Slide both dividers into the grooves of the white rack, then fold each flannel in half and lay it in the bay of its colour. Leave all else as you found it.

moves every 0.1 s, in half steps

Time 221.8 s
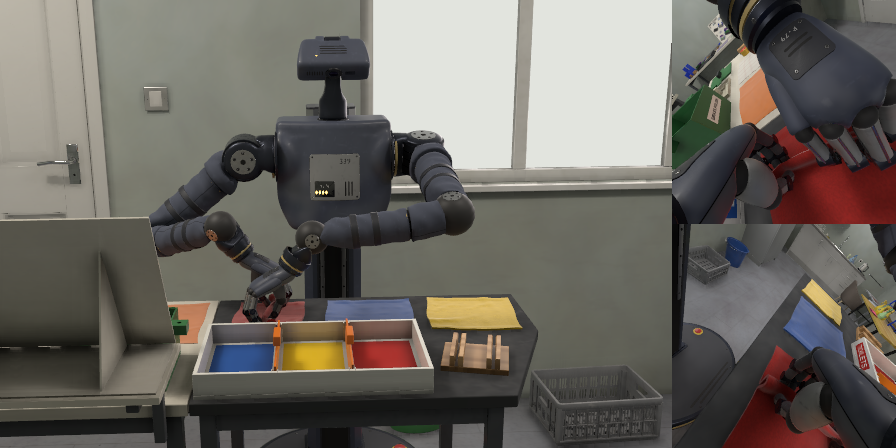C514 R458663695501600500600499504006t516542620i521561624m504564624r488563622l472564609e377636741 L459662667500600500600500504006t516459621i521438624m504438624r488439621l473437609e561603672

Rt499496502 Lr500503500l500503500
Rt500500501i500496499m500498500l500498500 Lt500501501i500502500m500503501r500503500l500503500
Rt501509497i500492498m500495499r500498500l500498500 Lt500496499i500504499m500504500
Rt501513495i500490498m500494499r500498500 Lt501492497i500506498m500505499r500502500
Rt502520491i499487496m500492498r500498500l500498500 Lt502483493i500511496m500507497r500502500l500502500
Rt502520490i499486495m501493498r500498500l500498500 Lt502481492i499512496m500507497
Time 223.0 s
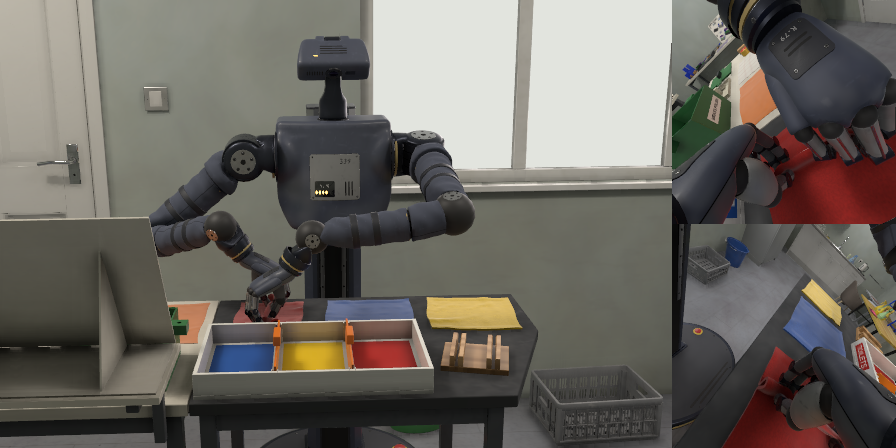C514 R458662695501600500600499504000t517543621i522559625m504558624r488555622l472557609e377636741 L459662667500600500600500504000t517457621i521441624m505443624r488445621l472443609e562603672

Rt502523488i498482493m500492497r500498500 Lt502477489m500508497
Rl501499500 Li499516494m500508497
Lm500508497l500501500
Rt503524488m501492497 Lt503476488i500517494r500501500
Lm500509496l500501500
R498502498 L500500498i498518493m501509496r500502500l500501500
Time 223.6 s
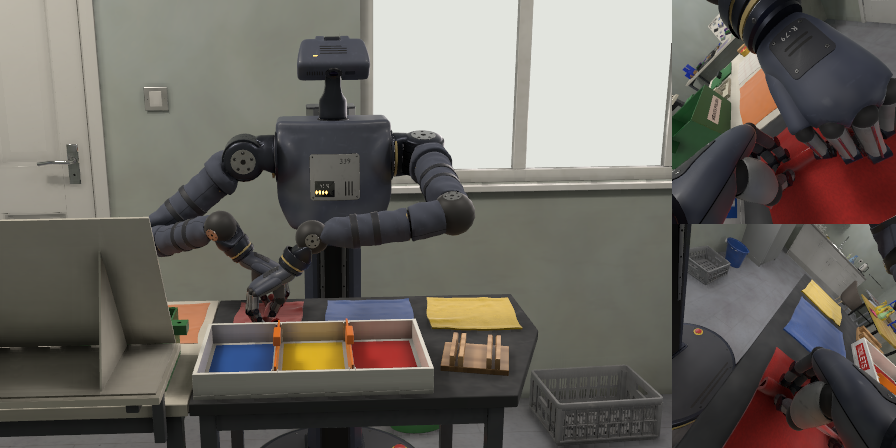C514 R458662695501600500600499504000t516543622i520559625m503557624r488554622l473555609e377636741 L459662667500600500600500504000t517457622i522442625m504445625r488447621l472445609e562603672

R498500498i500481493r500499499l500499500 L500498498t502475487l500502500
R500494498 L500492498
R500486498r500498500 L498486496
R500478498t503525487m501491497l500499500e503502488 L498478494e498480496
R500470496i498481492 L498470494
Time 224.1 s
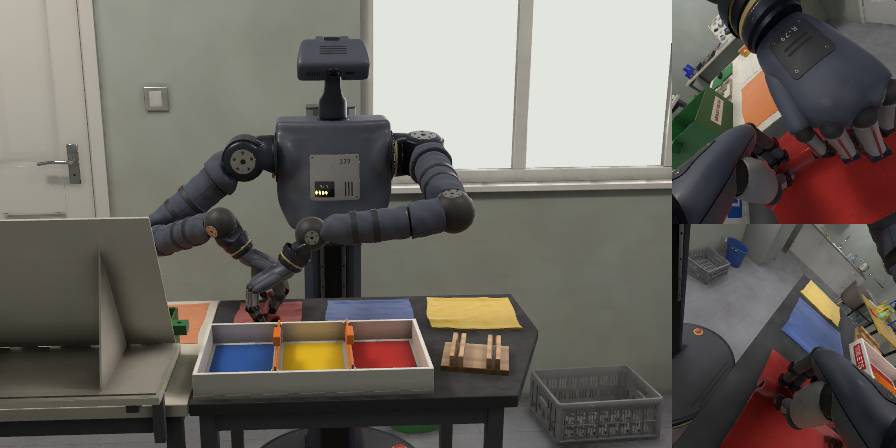C514 R458660695501600500600499504000t517543622i522558626m504557625r488553622l473554609e377636739 L459659666500600500600500504000t516457622i520441625m504446624r488449621l472447609e561601671

R500466494t502526487 L498466494
R500466492l500499500 L500466492
R501468490i499480492 L502466490
R501468490m500491496r500499499 L503466488
R501468488 L501466486
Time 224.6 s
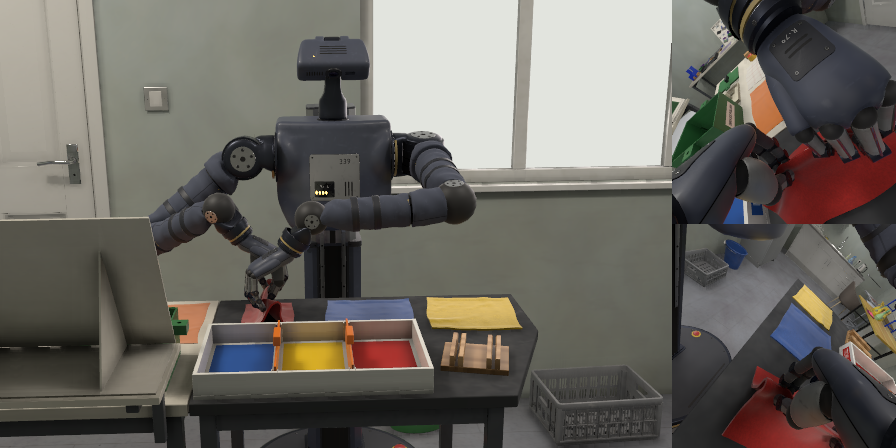C514 R458651692501600500600499504000t516543622i520558626m504557625r488552622l473553609e377635732 L459650664500600500600500504000t516457622i520441625m504446624r488449621l472447609e562596670

R501468488t503527486r500498499 L503468486
R501468486 L503468486
R501468486 L503468486
R503468486r500499500 L503470486
R505470486 L503470484
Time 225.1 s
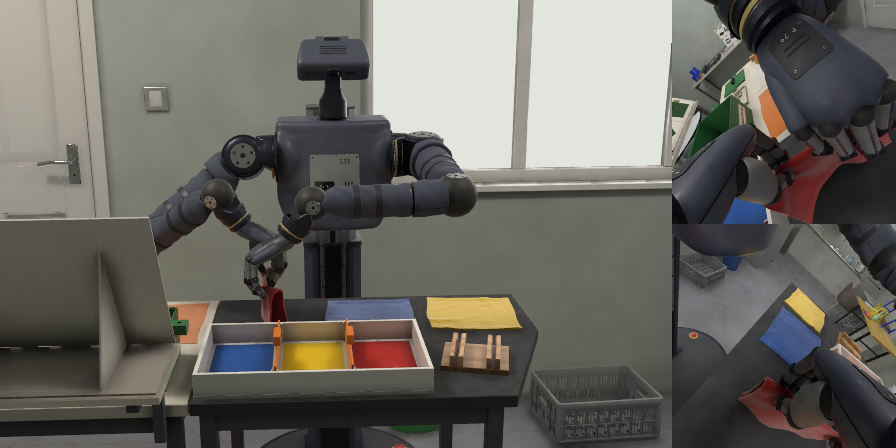C514 R458642689501600500600499504000t516543622i520558626m503556625r487551622l473553609e378633723 L459642660500600500600500504000t516457622i520441625m504446624r488449621l472447609e562592670

R507472486 L505472484
R507474488e516502469 L505474486
R504480490 L504480490
R502484492 L504484492
R502490494 L502488494e504488500
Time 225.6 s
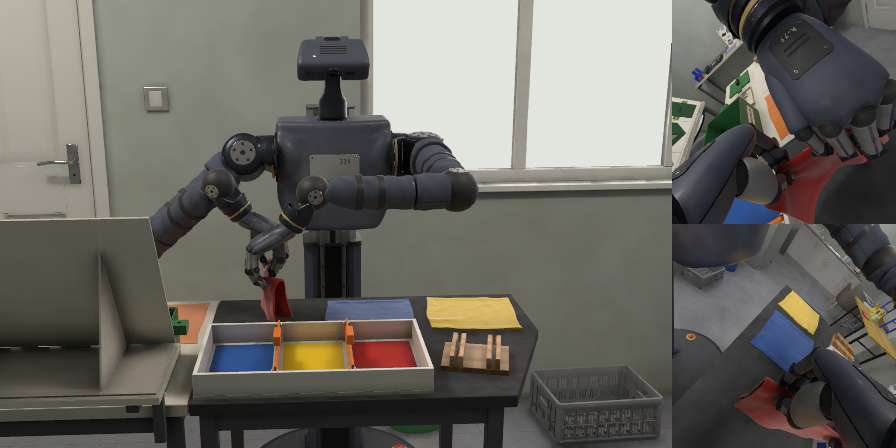C514 R459636685501600500600499504000t516543622i520558626m503556625r487552622l473553609e381633716 L460635657500600500600500504000t516457622i520441625m504446624r488449621l472447609e563589670

R502494496 L502492494
R502496498
hold
hold
hold
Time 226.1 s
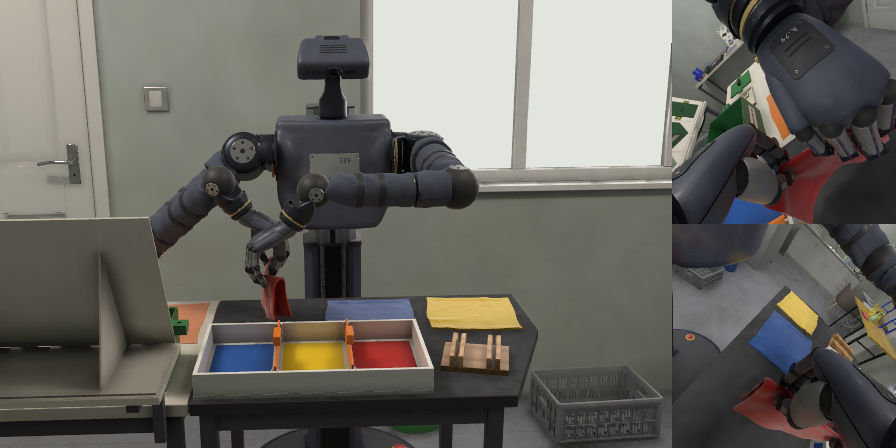C514 R460635685501600500600499504000t516543622i520558626m503556625r487552622l473553609e381632715 L461634656500600500600500504000t516457622i520441625m504446624r488449621l472447609e563588670

hold
hold
hold
hold
hold
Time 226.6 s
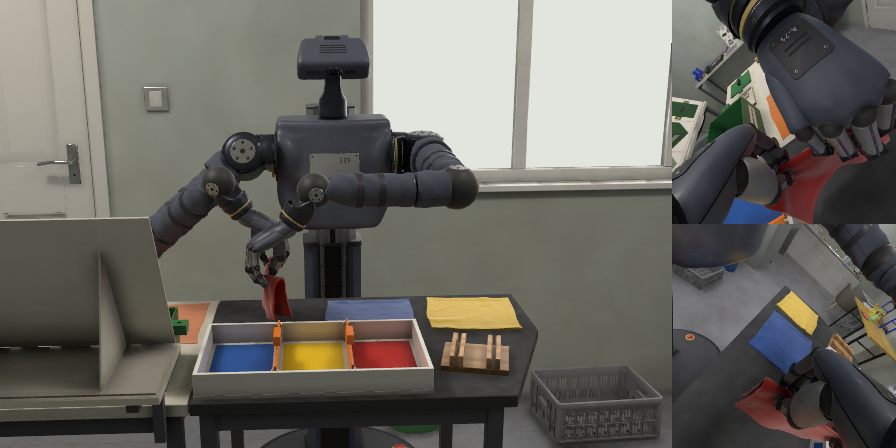C514 R460635685501600500600499504000t516543622i520558626m503556625r487552622l473553609e381632715 L461634656500600500600500504000t516457622i520441625m504446624r488449621l472447609e563588670

hold
hold
hold
hold
hold
hold
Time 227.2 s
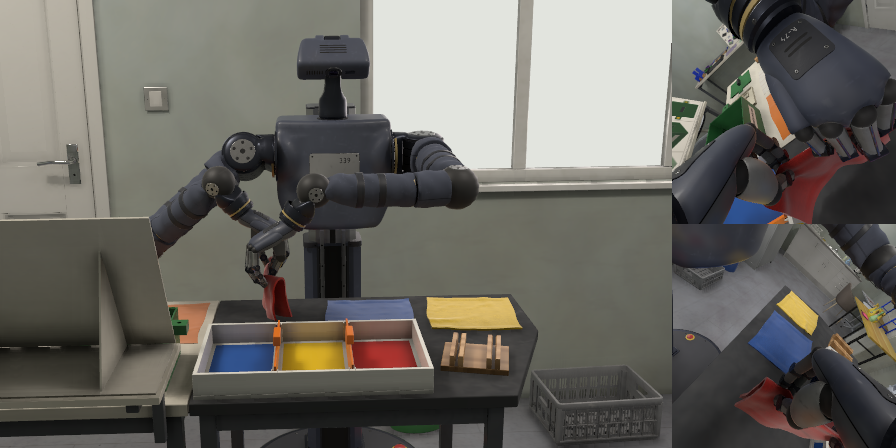C514 R460635685501600500600499504000t516543622i520558626m503556625r487552622l473553609e381632715 L461634656500600500600500504000t516457622i520441625m504446624r488449621l472447609e563588670

R502498500 L502498500
R506496498 L506496498
R512494495 L512492495
R518490493 L518490491
R527486489 L527486489
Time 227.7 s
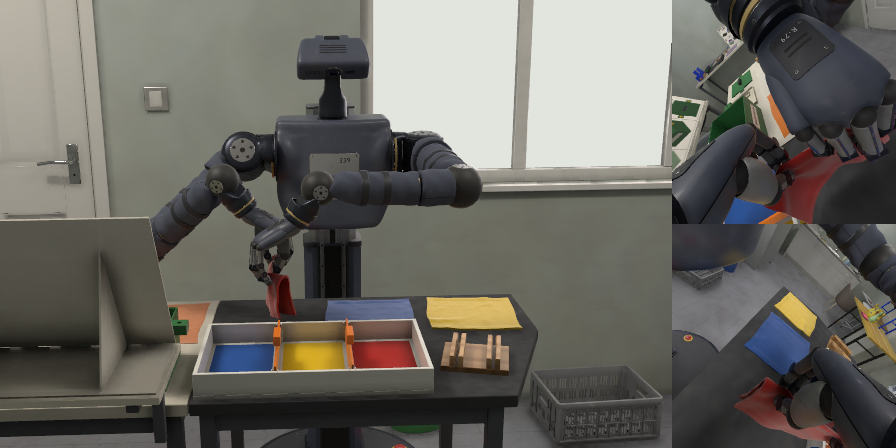C514 R463633684501600500600499504000t516543622i520558626m503556625r487551622l473553609e384632711 L464633655500600500600500504000t516457622i520441625m504446624r488449621l472447609e565588670

R533482488 L535482488
R543480484 L541480484
R549478482 L545480482
R553482481 L549484480
R557486481 L555490479
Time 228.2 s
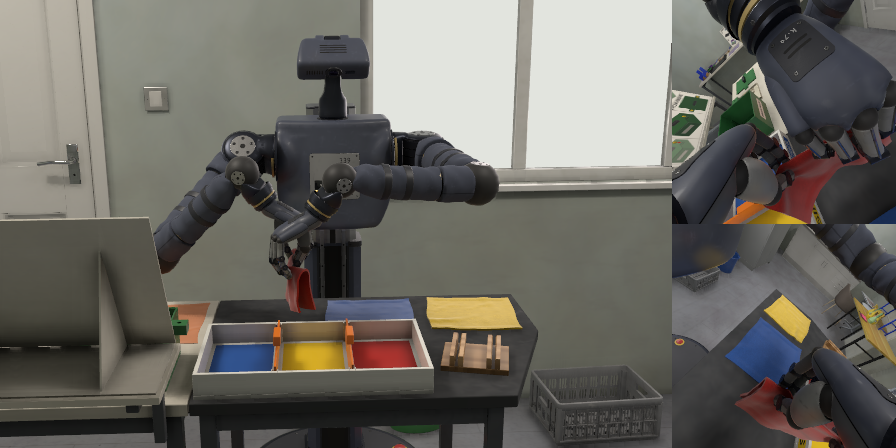C514 R475628679500600500600500504000t516543622i520558626m503556625r487551622l473553609e394632697 L475628651500600500600500504000t516457622i520441625m504446624r488449621l472447609e574587672

R561492479 L559492479e547496514
R563494479 L563492479e549496516
R563494481 L565494479e549500518
R563494481 L565496479
R561496479 L563498479
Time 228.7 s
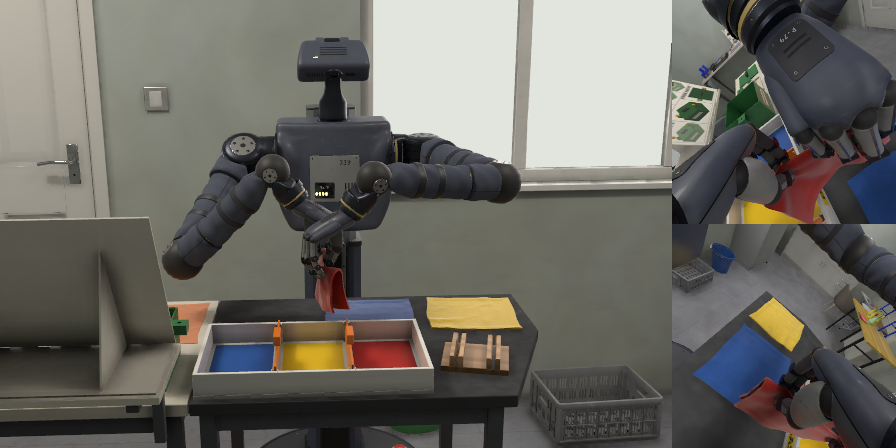C514 R492627673500600500600500504000t516543622i520558626m503556625r487551622l473553609e410631685 L493627645500600500600500504000t516457622i520441625m504446624r488449621l472447609e587587676

R561498479 L563500479
R561498477 L561500477
R561500477 L559500477
R559500475 L557500473
R557498473 L554496469e521496513
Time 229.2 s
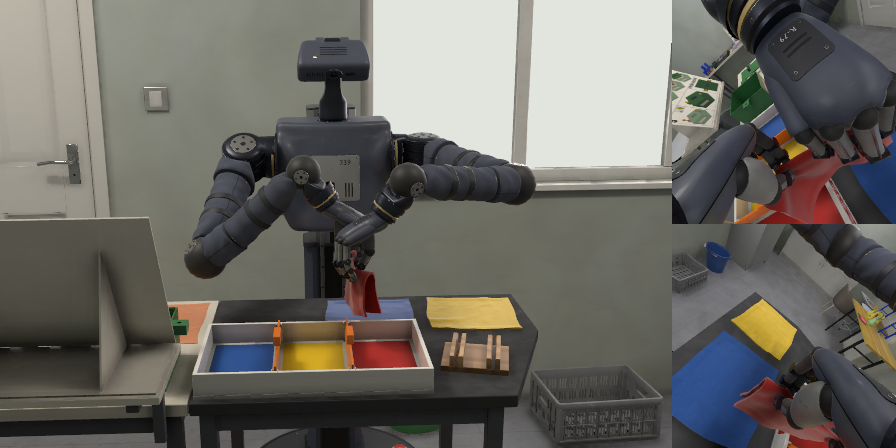C514 R509626666500600500600500504000t516543622i520558626m503556625r487551622l473553609e424629678 L509626638500600500600500504000t516457622i520441625m504446624r488449621l472447609e596589681

R556498467e535472480 L554496465e517494511
R552500463e525464477 L554498463e514498509
R550502458e519458475 L554500459e510502506
R550502456e525462477 L552502455e502502502
R546500452 L549502450e496500498
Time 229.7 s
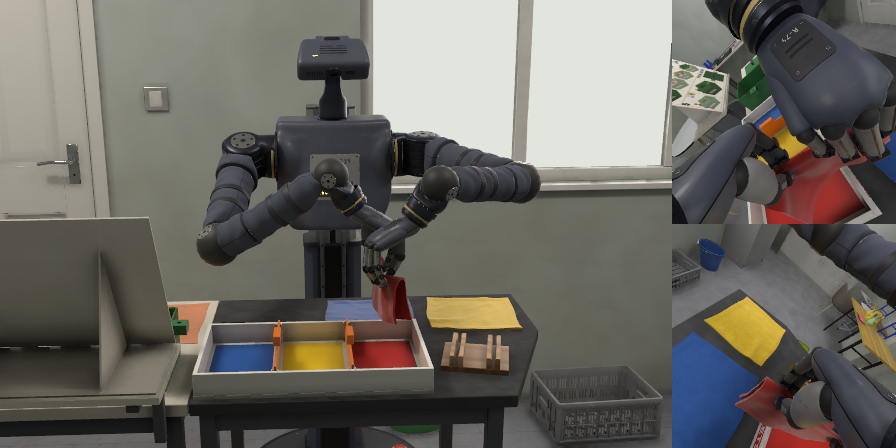C514 R523627656500600500600500504000t516543622i520558626m503556625r487551622l473553609e433619672 L523626627500600500600500504000t516457622i520441625m504446624r488449621l472447609e599588683

R545500450 L545502448
R539500448 L539500448
R533502446 L533500448
R527504439 L527500443
R521506435 L523502437
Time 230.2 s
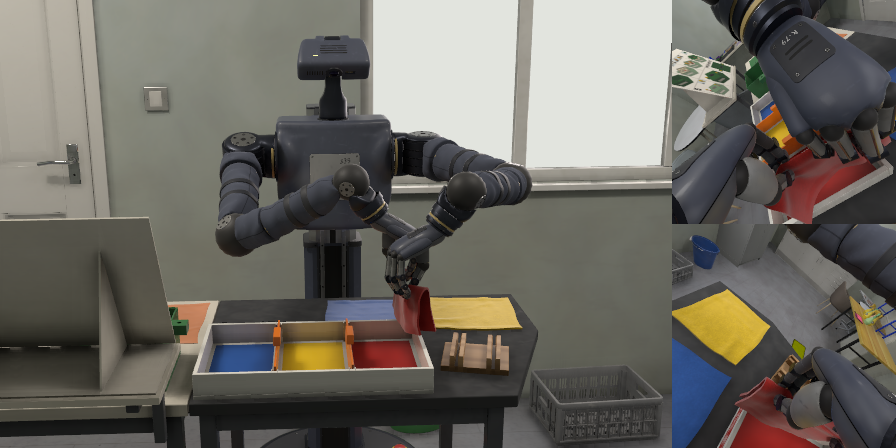C514 R532627641500600501600500504000t516543622i520558626m503556625r487551622l473553609e444613669 L533626612499600500600501504000t516457622i520441625m504446624r488449621l472447609e594588680

R517508439 L519506437
R513510449 L515512445
R508512464 L510514464
R505514480 L505514480
R502518492 L502518492
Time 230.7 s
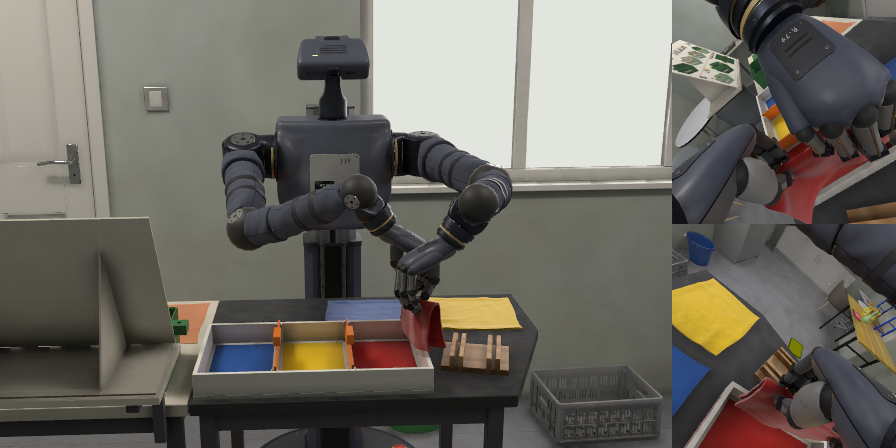C514 R535630630500600500600500504000t516543622i520558626m503556625r487551622l473553609e450609668 L536630602500600500600500504000t516457622i520441625m504446624r488449621l472447609e582588674

R500522500 L500524498
R500526502 L500526500
R500526500 L500526500
R500522500 L500522500
R500518502 L500516500
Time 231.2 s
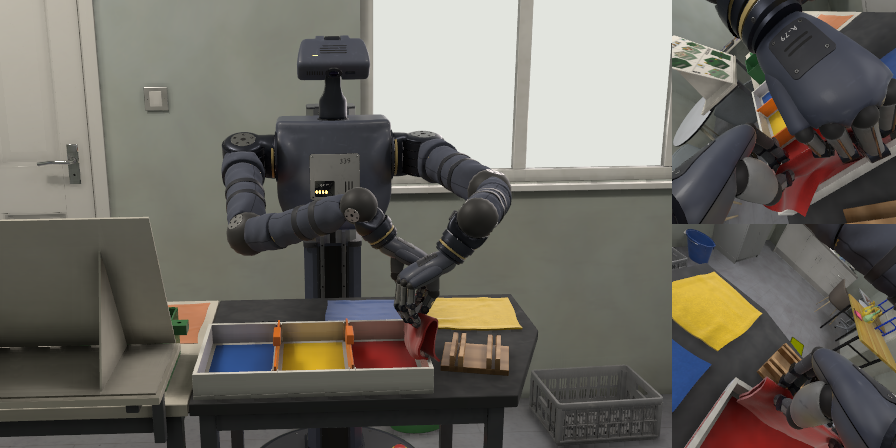C514 R535637630501600500600499504000t516543622i520558626m503556625r487551622l473553609e450613669 L536637602500600500600500504000t516457622i520441625m504446624r488449621l472447609e581591674

R498512502 L500510500
R498506502 L500506500
R500502500 L500504500
Le502492500
hold
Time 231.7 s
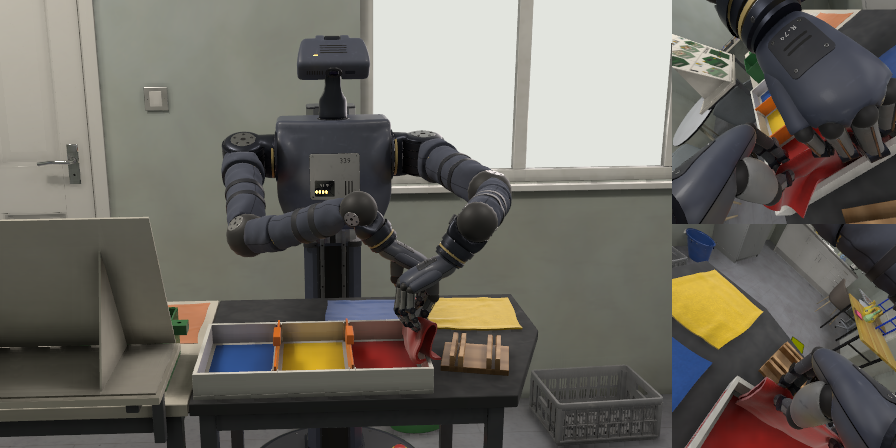C514 R535638630501600500600499504000t516543622i520558626m503556625r487551622l473553609e450614670 L536638602500600500600500504000t516457622i520441625m504446624r488449621l472447609e581592674

hold
L500500500
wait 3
R498500502 L498500500
R496502502 L496502500
R494506502 L494506500
